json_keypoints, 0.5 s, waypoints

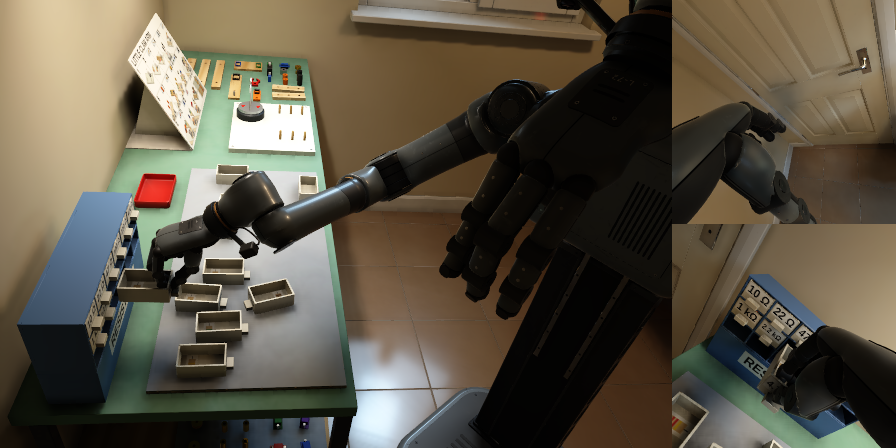R 653 -460 150, 19 -11 -98, 84 -50 22, 0, tips 17 41 123, 24 54 124, 6 52 124, -13 42 56. L 604 60 581, 0 0 -100, -100 0 0, 96, tips 17 13 122, 29 -106 123, 6 -107 125, -18 -107 121. Camera 923 182 812, -57 -55 -61, -75 65 11
{"right": {"points": [630.5, -447.0, 267.2, 644.8, -455.2, 147.9, 661.6, -465.1, 152.2], "thumb": [16.7, 40.6, 122.6], "index": [24.2, 54.5, 124.3], "middle": [5.6, 52.5, 124.3], "ring": [-13.5, 42.0, 56.4]}, "left": {"points": [603.9, 60.2, 700.6, 545.7, 60.1, 580.7, 661.7, 60.1, 580.5], "thumb": [16.9, 12.7, 122.0], "index": [29.1, -106.0, 123.5], "middle": [5.6, -106.9, 124.6], "ring": [-18.0, -107.0, 121.0]}}

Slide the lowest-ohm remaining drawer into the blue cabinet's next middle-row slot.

{"right": {"points": [639.3, -455.9, 267.2, 655.0, -464.6, 148.2, 672.0, -474.0, 152.8], "thumb": [21.7, 72.8, 104.8], "index": [23.2, 37.0, 115.9], "middle": [5.6, 36.2, 114.2], "ring": [-13.3, 42.0, 56.3]}, "left": {"points": [603.2, 59.7, 700.9, 545.1, 59.7, 580.9, 661.1, 59.7, 580.8]}}
